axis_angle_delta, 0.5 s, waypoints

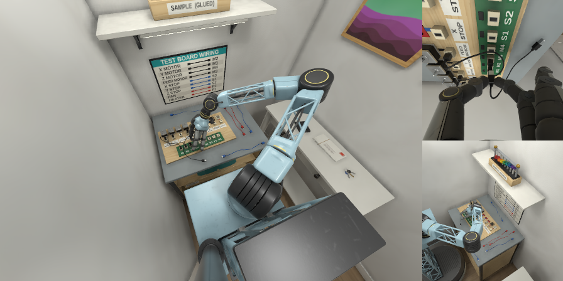R 532 100 127, -7 52 -85, -100 -6 5, 10, tips 0 -20 175, 30 101 174, 0 13 178, -30 93 177. Base. Camera 5 177 900, 50 -20 -84, -37 -93 0

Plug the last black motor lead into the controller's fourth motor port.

position: -0.1 -1.0 -1.5; rotation: 0.93 0.10 -0.34 5.3; gripper: 0.0; thumb: 0.0 0.6 -0.2; index: 0.0 0.6 -0.4; middle: 0.0 -1.0 -0.4; ring: 0.0 0.0 0.0
base: 0.0 0.0 0.0
